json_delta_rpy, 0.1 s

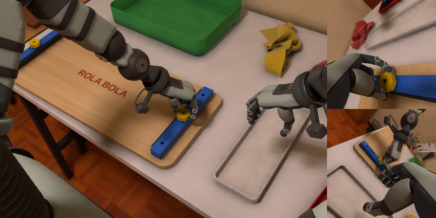R 488 -121 923, 0 0 -100, -2 100 0, 53, tips 12 6 104, 18 72 105, 3 72 105, -10 72 102. L 489 95 819, 2 -1 -100, -71 70 -2, 12, tips -6 -22 104, 29 -56 106, 5 -38 58, -9 -35 52. Base. Camera 39 -258 1485, 49 45 -75, 61 -79 -8

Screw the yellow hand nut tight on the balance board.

{"left": {"grip": 0.29, "thumb": {"thumb_x": 5.7, "thumb_y": 1.7, "thumb_z": -0.1}, "index": {"index_x": -5.5, "index_y": -1.7, "index_z": 0.1}}}
